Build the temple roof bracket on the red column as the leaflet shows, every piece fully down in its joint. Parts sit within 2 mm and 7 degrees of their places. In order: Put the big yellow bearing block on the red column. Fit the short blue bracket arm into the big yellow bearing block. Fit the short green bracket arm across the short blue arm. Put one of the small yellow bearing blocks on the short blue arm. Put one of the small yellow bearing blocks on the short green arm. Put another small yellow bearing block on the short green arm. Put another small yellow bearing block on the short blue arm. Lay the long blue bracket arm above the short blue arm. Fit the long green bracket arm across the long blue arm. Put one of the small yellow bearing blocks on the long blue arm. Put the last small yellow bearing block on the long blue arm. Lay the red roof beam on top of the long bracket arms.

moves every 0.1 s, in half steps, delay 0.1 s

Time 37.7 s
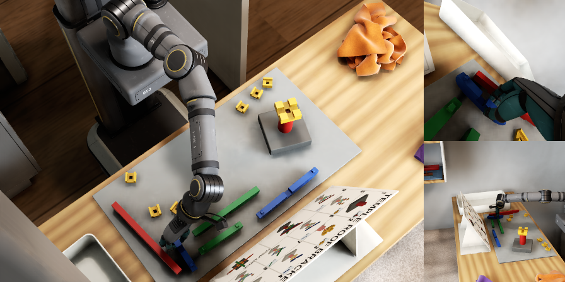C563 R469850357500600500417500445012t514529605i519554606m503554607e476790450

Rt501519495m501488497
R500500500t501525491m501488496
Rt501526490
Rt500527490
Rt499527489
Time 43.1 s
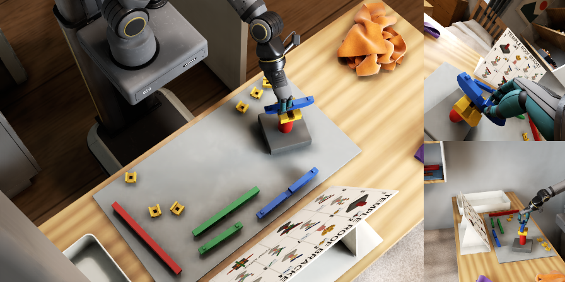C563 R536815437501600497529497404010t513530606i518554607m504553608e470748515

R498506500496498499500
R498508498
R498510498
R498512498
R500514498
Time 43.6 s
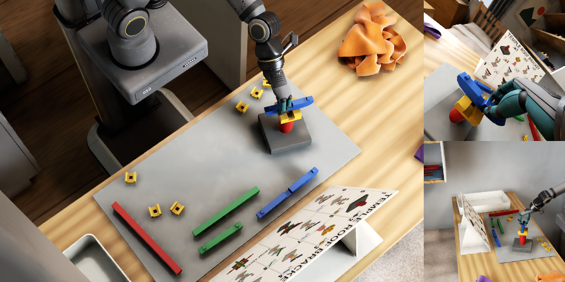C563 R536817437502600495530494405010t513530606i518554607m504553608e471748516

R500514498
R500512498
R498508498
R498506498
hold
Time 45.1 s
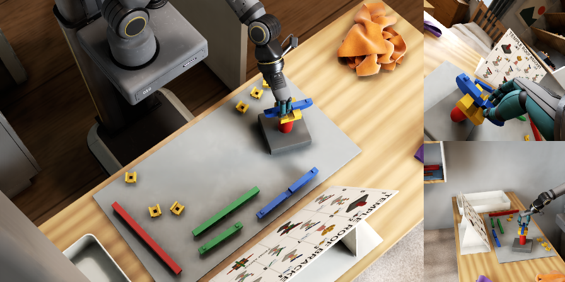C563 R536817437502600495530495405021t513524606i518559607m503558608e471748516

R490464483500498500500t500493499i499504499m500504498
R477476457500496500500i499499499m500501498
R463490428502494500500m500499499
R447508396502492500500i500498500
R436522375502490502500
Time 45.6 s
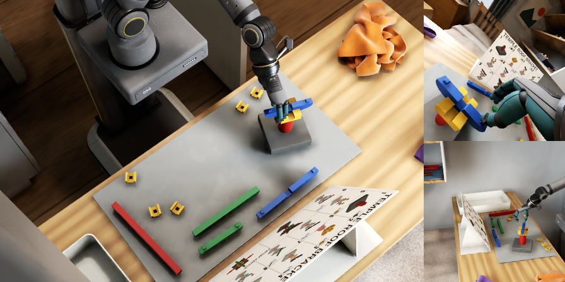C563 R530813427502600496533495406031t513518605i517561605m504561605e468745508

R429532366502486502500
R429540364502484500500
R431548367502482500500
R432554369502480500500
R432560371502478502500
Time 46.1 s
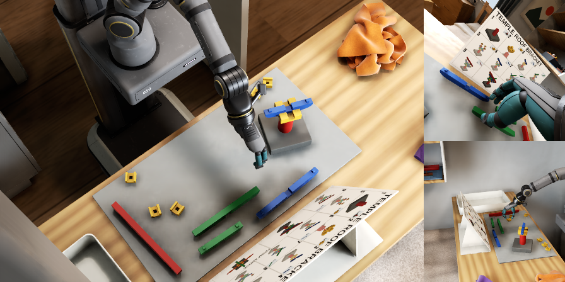C563 R515823398500600498544498410031t513518605i518561606m504561605e466745484

R432564371502480500500
R430566374502482500500
R430566376502486500500
R433560385502488500500
R439552397e475570414
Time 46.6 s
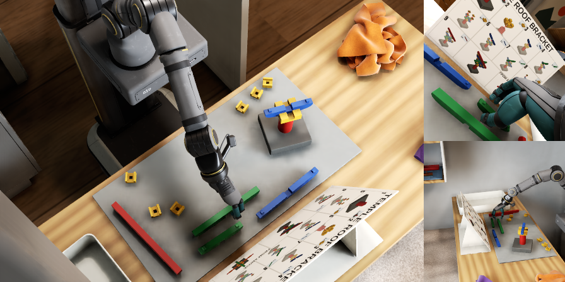C563 R500836371499600500555500417031t513518605i518561606m504561605e460756458

R449542416500496498500e480564434
R462534434500498498500e486554451
R475522457
R485514474
R492506487
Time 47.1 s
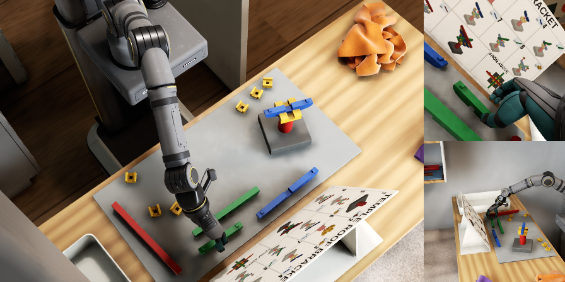C563 R492843357500600500557500418031t513518605i518561606m504561605e456767447

hold
R500500498
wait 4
R500500502
hold
hold
hold
R500498500
hold
hold
R500508500
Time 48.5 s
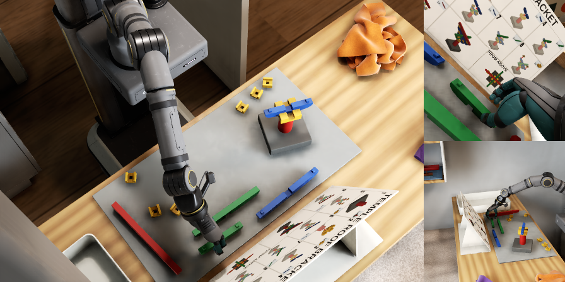C563 R492843356500600500557500418031t513518605i518561606m504561605e456767447

R500516500
R500526500
R500528500
R500524500
R498518500
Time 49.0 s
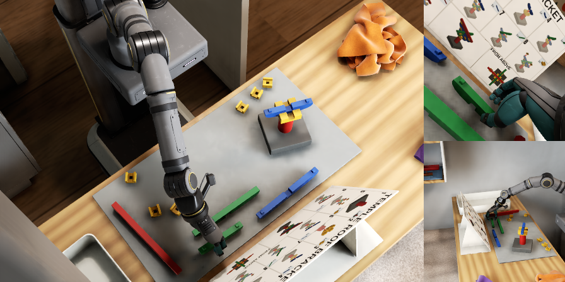C563 R492848357500600500557500418031t513518605i518561606m504561605e456769445

R500510500
hold
hold
hold
hold
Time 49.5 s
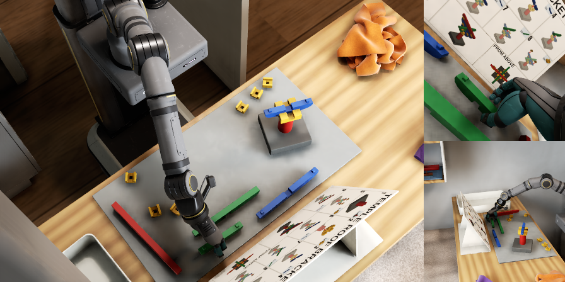C563 R492850357500600500557500418031t513518605i518561606m504561605e456770445

Rt501514500i500492501m500491501
Rt501517499i501491500m500492501
Rt501517499i501489499m500491501
Ri500487497m500491499
Rt501514497i499487497m500489498
Rt502520493i499486495m500488496
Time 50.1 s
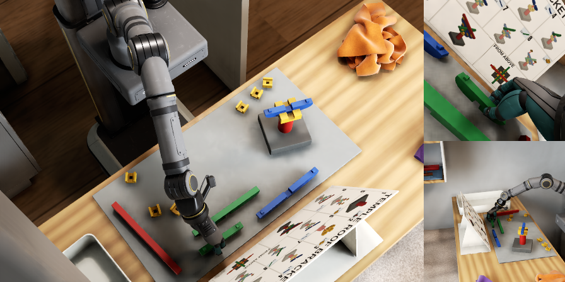C563 R492850357500600500557500418012t513528606i519552606m503552607e456770445

Rt501523492m500487495
R498500500t501526491m501485493
Rt500528490i498488496
Rt500529489m501486493
hold
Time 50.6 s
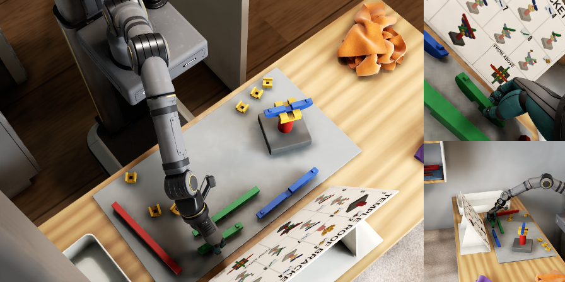C563 R492850357500600500557500418010t514528606i518551606m504550607e456770445

hold
R500486500
R502468504500498500500
R516446518500490500500
R531432539500482500500
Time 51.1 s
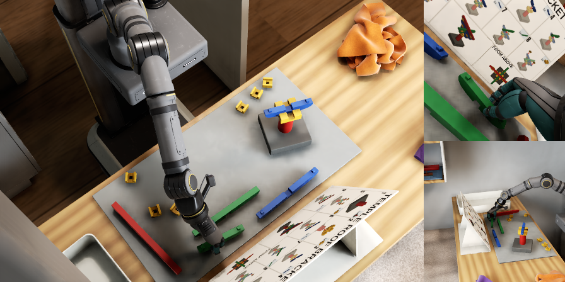C563 R492847357500600500558500418010t514528606i518551606m501549607e456767446

R552424564500470500500
R569422586500460500500
R581426601500452500500
R584428607502450500500
R584430609502448500500
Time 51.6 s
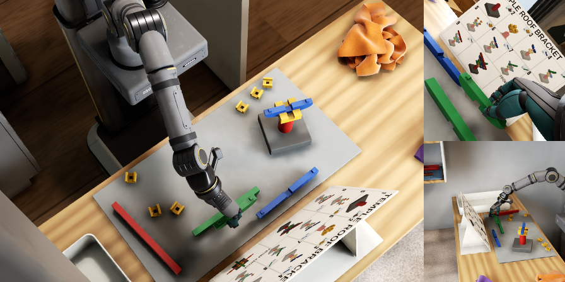C563 R505831373500600499577499436010t514528606i518551606m501549607e455755456

R584430611502448500500
R580430611502448500500
R578430613502448500500
R575436616502448500500
R573444620502446500500
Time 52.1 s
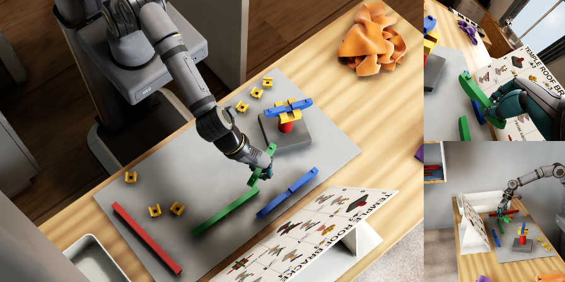C563 R523815397500600500595500470010t514528606i518551606m501549607e455747466

R569460622502448500500
R565476621502448500500
R558494612502452500500
R548504597500456500500
R537512572500464500500e519504510
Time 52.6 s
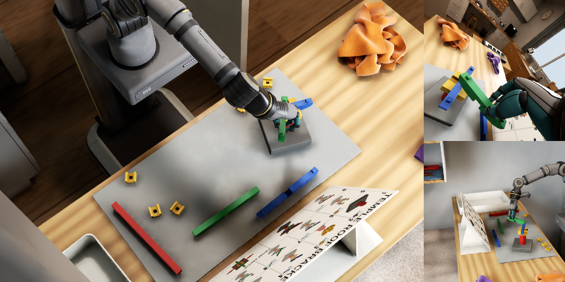C563 R538809423500600500600500508010t514528606i518551606m501549607e457745470

R524514551500472500500
R516512530502480500500
R508508515502488500500
R503504506502494500500
hold
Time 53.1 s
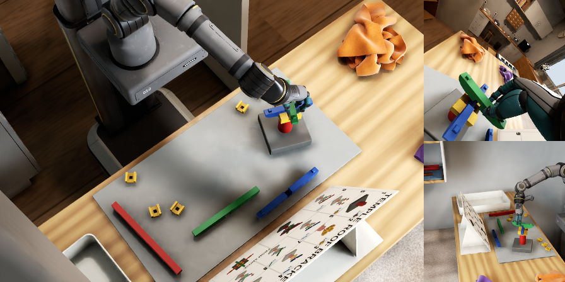C563 R543812433500600501597500526010t514528606i518551606m501549607e459746471

hold
hold
hold
hold
hold
hold
hold
R498498498
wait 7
R498500498500496500500
R498500498502492500500
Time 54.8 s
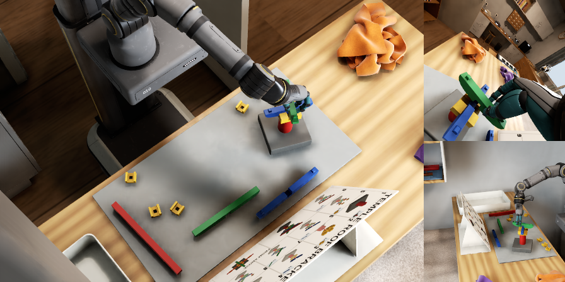C563 R542812433500600501596500527010t514528606i518551606m501549607e459746471

R498500498502488500500
R500500500504486501500
R500500500504486501500
R500502500504486501500
R498502498504488500500
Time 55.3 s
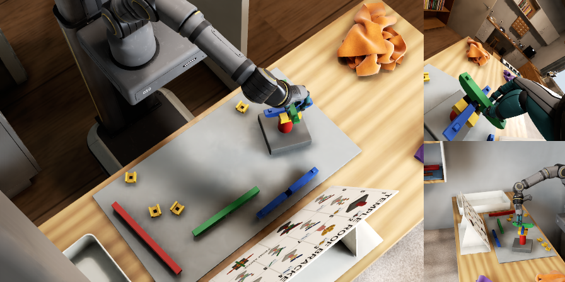C563 R542812433499600503593500536010t514528606i518551606m501549607e461749468

R498506500
R498508498
R500510500
R500512500
R500512500
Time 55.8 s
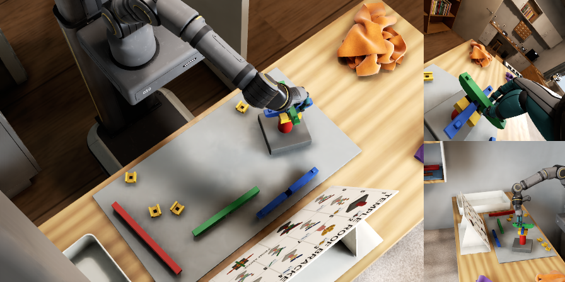C563 R542814433499600505592499539010t514528606i518551606m501549607e461750467

R498514500
R498514498
R498514498
R500512498
R500512500
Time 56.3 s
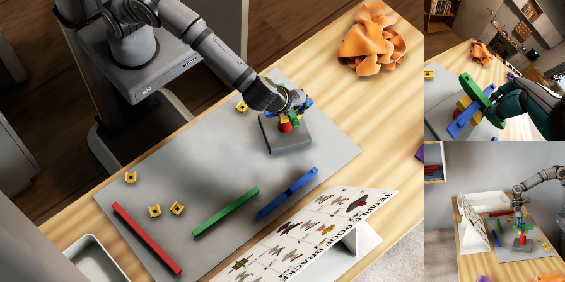C563 R542817433499600505592499539010t514528606i518552606m501549607e462750466

R500512500
R498512500
R498508498
R498504498
R500502498
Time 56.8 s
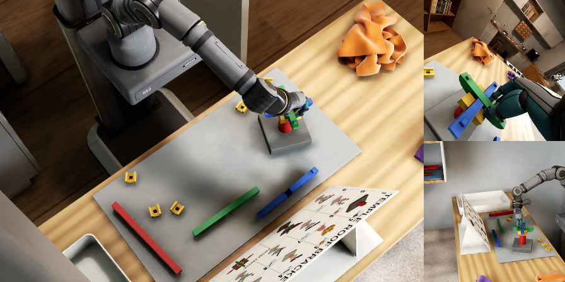C563 R542820433499600504592499539010t514528606i518552606m501549607e462751465

hold
hold
hold
Rt498505498i500493498m501492497
Rt500501500i500499500m500499500
Rt500499500i500501500m500501500
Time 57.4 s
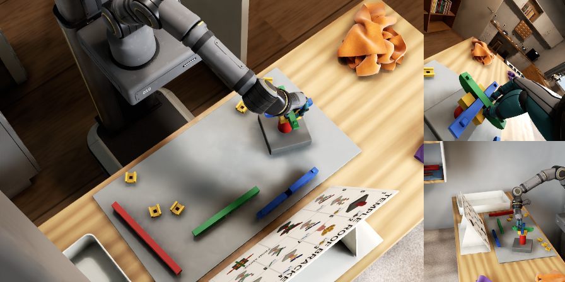C563 R542820433499600504592499539011t514526606i518551606m501549606e462751465

Ri500503500m500503500
R498498498t500500499i500503500m500503500
R498496500t500498500i500503500m500503500
R500484500t499493498i500507499m500507499
R500474500t499490498i500510499m502511499
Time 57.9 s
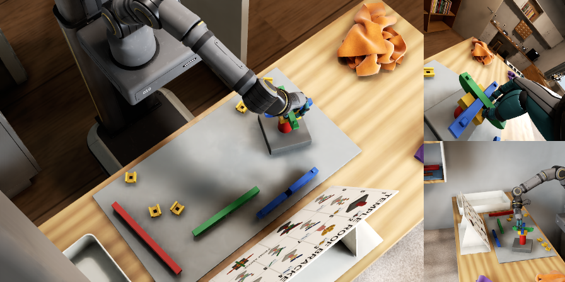C563 R542819433499600504592499539016t514524606i518555606m501553606e462751466

R498470500t499493498m502508499
R496474500500502500500i500504500
R487480508500510500500t499500500i500499500m501500500
R474486519500518500500t500501500i500497500
R456490536498532500500
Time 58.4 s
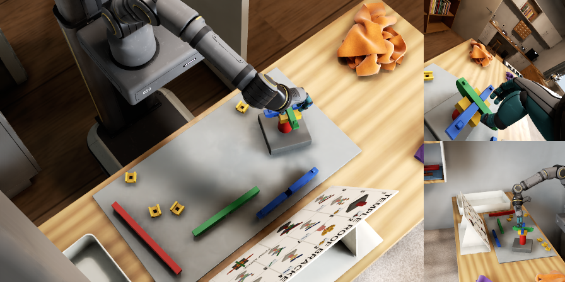C563 R541814434499600504593499536032t513517604i518563606m503561605e459747469

R439496548498544500500
R424508554498556500500
R416524555498562500500
R418546552496564502500
R423566550496564502500
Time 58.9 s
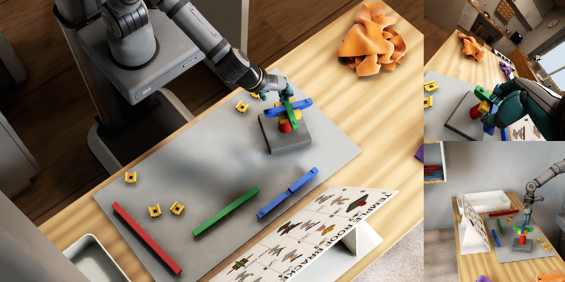C563 R527816444501600503600499500030t513518604i518561605m503561605e445736488

R432574551498562502500
R440574552498560502500
R453576544498550502500
R468578532498540502500
R480574519500526502500
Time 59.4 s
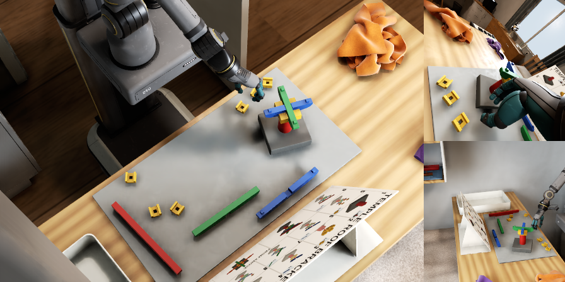C563 R514832455500600500590500457030t513518604i518561605m503561605e439734496

R489564509500516502500
R495546505
R498530500500504500500
R500514500
hold
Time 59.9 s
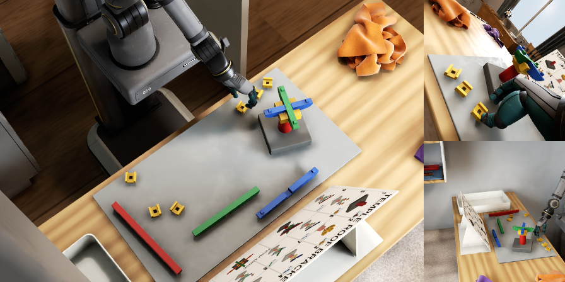C563 R512843457500600500585500448030t513518604i518561605m503561605e444735491

hold
hold
R500500498t500494500i500506500m500506500
R500502498
R500506498
R500510498
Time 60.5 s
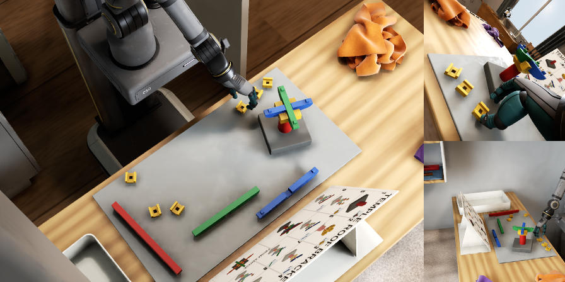C563 R512844457500600500585500447040t513513604i518566605m503566606e445735490

R500518498
R500524498
R500530498
R500532498
R500528498
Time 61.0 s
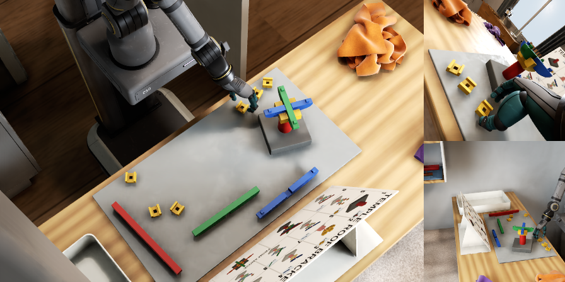C563 R512848457500600500585500448042t513512604i518567605m503567606e448737485

R500518498
R500508500
hold
hold
R498500498
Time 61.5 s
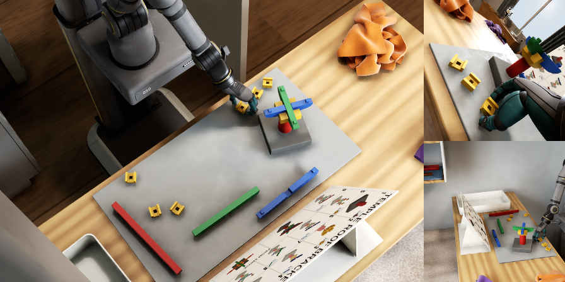C563 R512852457500600500585500447042t513512604i518567605m503567606e450738482

hold
R500500498
Rt501508500i500494500m500494500
Rt502515500i501491501m500489500
Ri500491501m500489500
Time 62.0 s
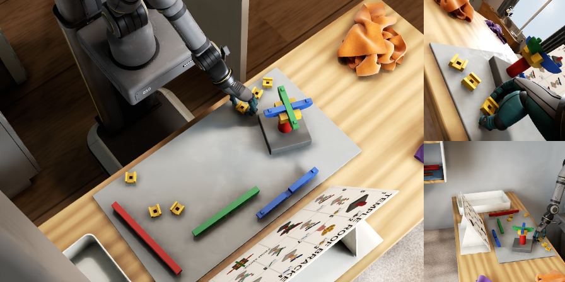C563 R512852457500600500585500447031t514518605i518562606m503562606e450738482

Rt501509500i500490500m500492500
Rt500509500i499488498m501492499
Rt500514498i499487497m501489497
Rt501520495
Rt501522494
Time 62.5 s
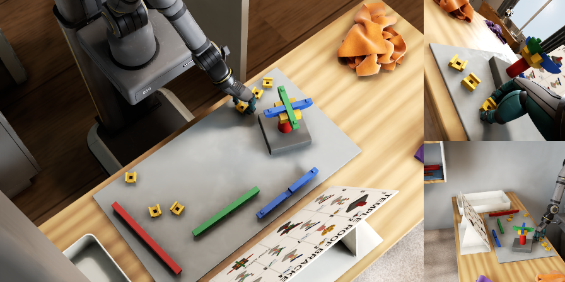C563 R512852457500600500585500447023t514520606i518556606m504555606e450738482

Rt500524494
Rt500525493
hold
hold
hold
Re510500515
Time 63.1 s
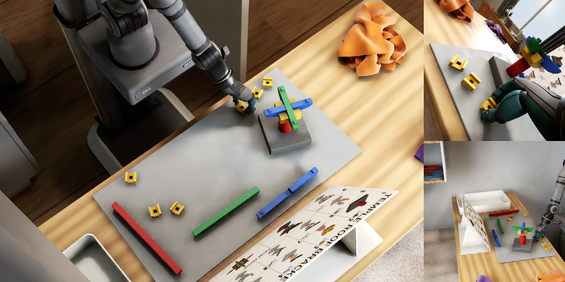C563 R512852457500600500585500447022t514522606i517557607m504556607e450738482

Re515498524
hold
Re515500526
hold
Re518500530
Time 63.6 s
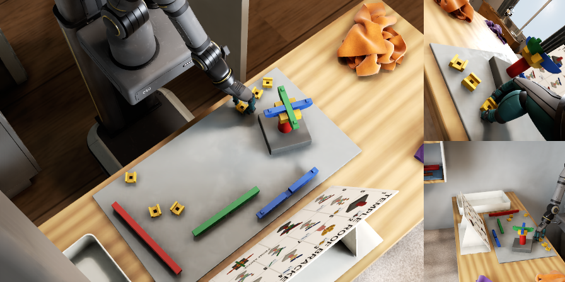C563 R512852457500600500585500447022t514522606i517557607m504556607e452738488

hold
Re520502530
hold
Re520504532
Re520504532
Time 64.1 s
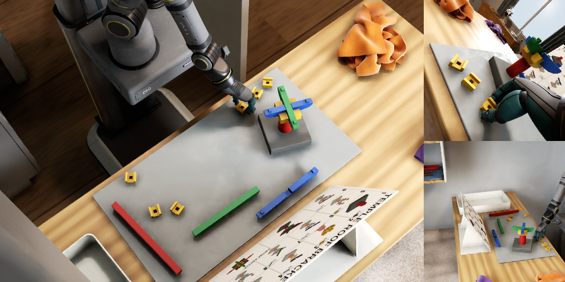C563 R512852457500600500585500447022t514522606i517557607m504556607e455738493

Re521506536
Re521506536
R500496498
R500482498e490496519
R503460494498504500500e458486503
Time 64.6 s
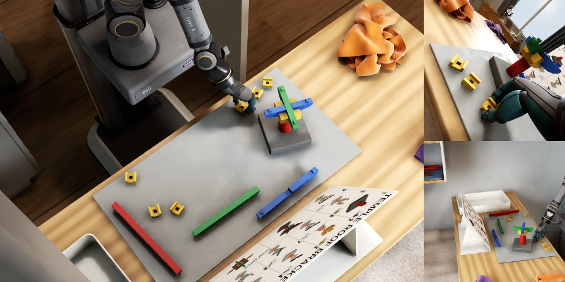C563 R512851457500600500585500447022t514522606i517557607m504556607e458738499

R512424486498510500500e425476495
R525394477500518500500e409476483
R542374465502530500500
R559368452500540500500
R574366447498546500500
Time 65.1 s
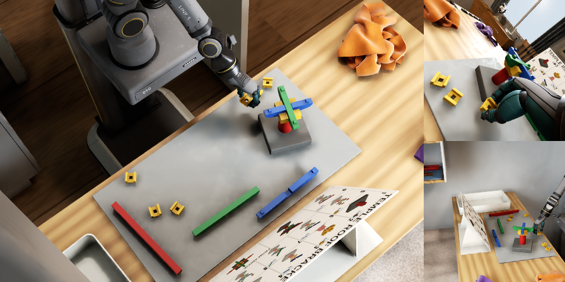C563 R517832453500600500578500437022t514522606i517557607m504556607e442734496

R587374451498548500500
R602398461500548500500
R613430470500546500500
R616468478500542500500
R606494481500538500500
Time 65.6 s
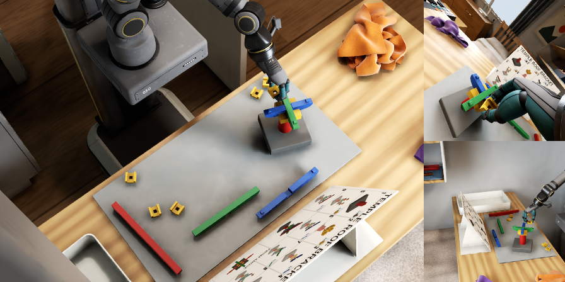C563 R538809444499600500550500414022t514522606i517557607m504556607e461740504

R585512486500532498500
R561520488500526498500
R535520492498516498500
R515516494498510498500
hold
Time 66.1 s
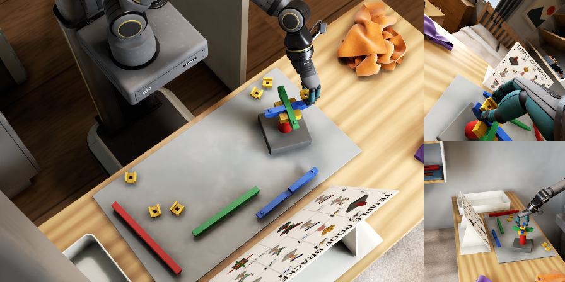C563 R553812441499600500531500405022t514522606i517557607m504556607e477751506

R500502498
hold
hold
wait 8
R500498498500498502500
R500500498500496504500
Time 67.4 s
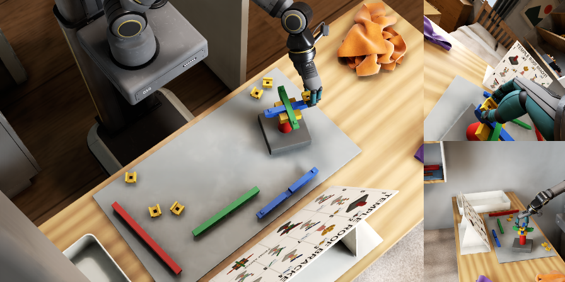C563 R554812441500600499530500405022t514522606i517557607m504556607e477751506

R500500500501494506500
R498502500499494508500
R498502500499494506500
R498504498
R500506498
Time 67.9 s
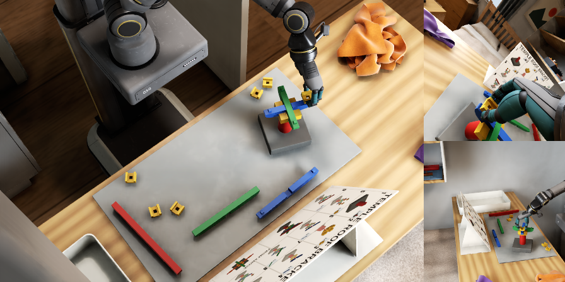C563 R554813442495600499534501406022t514522606i517557607m504556607e478752505

R498508498
R498512498
R498512498
hold
R500504498
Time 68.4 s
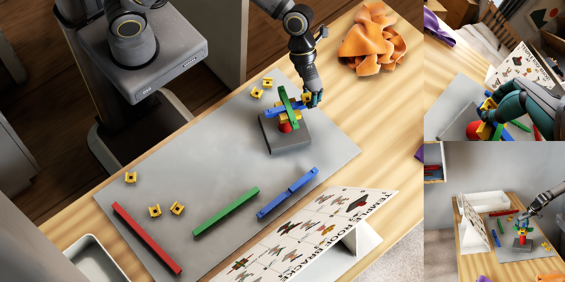C563 R554815442495600499534501406022t514522606i517557607m504556607e478752505

hold
hold
R498500498
hold
hold
Rt499503499i500494499m500495498
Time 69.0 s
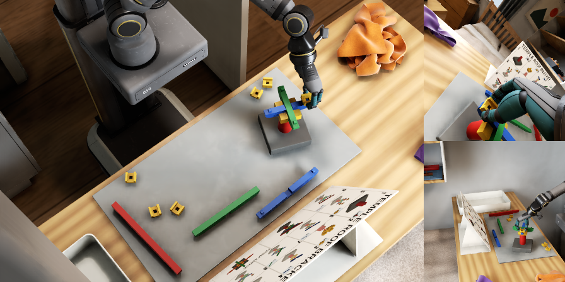C563 R554815442495600499535501406022t514522606i517557607m504556607e478752505

Rt500501500i500499500m500499500
Rt500499500i500501500m500501500
Ri500502500m500502500
R498498498t500500499i500503500m500503500
R498494498t500498500i500503500m500503500
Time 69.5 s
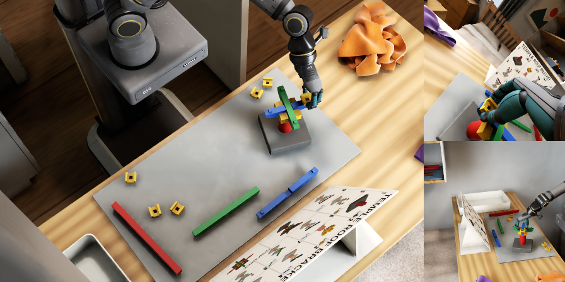C563 R554815442495600499535501406026t514519606i518559607m504558607e478752505

R500484498t500493499i500506499m500506499
R498474498500498500500t500491499i500509499m500510499
R489468507500494500500i500506499m500507499
R478466519500486500500t499497499m500503499
R458470539500474498500i500500499
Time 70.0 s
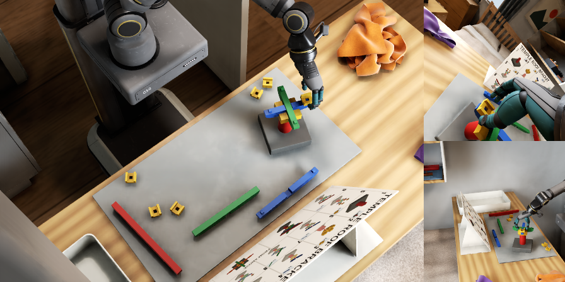C563 R553811442495600499536501407044t513511605i518568606m503568606e475749506

R441480558502464498500i500499500
R425502578502454498500t500501500
R418524587502450498500
R415550583504446498500
R416570571504446500500
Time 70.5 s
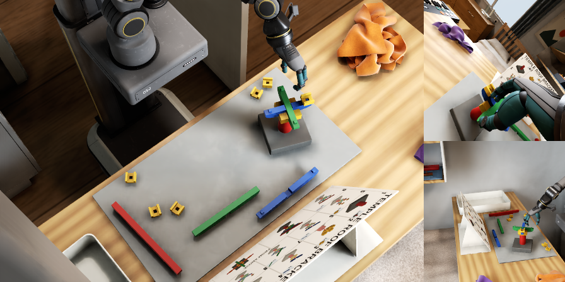C563 R539811457498600497563499422042t513512605i518567606m503567605e451736504

R422590554504448500500
R433600545504452500500
R450604532504462500500
R466598520504472500500
R481584508502482500500
